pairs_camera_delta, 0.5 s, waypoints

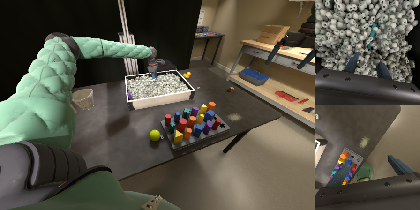R 594 -194 493, 0 74 68, 91 28 -30, 110. L -22 -228 916, 13 75 65, -24 66 -71, 47. Base. Head 24 42. Camera 594, 0 -73 -68

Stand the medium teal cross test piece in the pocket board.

R: position x=+0 y=+0 z=+0 rotation rx=+0.0 ry=+0.0 rz=+0.0 | L: position x=-23 y=+15 z=+13 rotation rx=-4.1 ry=+11.6 rz=-12.5 | base forward=+0 left=+0 turn_left=+0.0
